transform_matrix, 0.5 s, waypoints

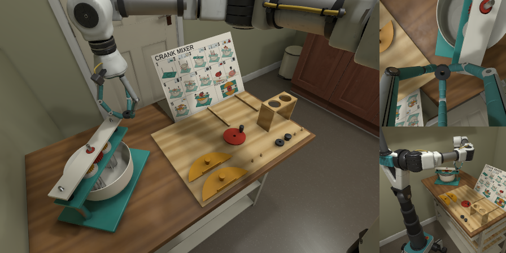R 630 -201 213, -1 0 -100, 99 -10 -1, 25, tips 0 -19 199, 16 9 199, -17 9 199. Base. Camera 216 132 616, 35 -62 -70, -89 -45 -5
matrix: 0.104 0.995 -0.009 0.630 0.995 -0.104 0.003 -0.201 0.002 -0.009 -1.000 0.213; gripper: 0.025; thumb: 0.000 -0.019 0.199; index: 0.016 0.009 0.199; middle: -0.017 0.009 0.199
base: 0.000 0.000 0.000

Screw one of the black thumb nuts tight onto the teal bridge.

matrix: -0.109 0.994 0.002 0.687 0.994 0.109 -0.003 -0.173 -0.003 0.002 -1.000 0.219; gripper: 0.010; thumb: 0.000 -0.007 0.195; index: 0.003 -0.002 0.194; middle: -0.003 0.000 0.194
